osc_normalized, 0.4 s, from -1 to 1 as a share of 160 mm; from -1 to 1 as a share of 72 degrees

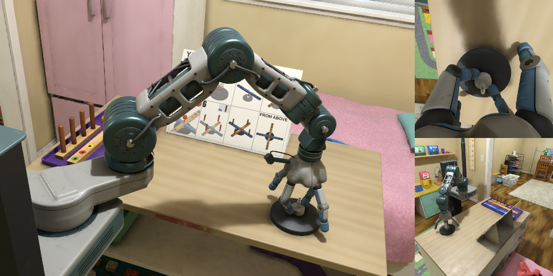R 411 -483 45, 0 0 -100, 81 -59 0, 32, tips 0 -25 157, 97 0 156, 0 26 157, -97 0 156. Base. Camera -529 -485 773, 82 24 -51, 32 -95 7

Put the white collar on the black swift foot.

[0.003, -0.007, 0.017, 0.000, 0.000, 0.000, 0.79, 0.000, 0.000, 0.000, 0.000, 0.000, 0.000, 0.000, 0.000, 0.000, 0.000, 0.000, 0.000, 0.000, 0.000, 0.000]
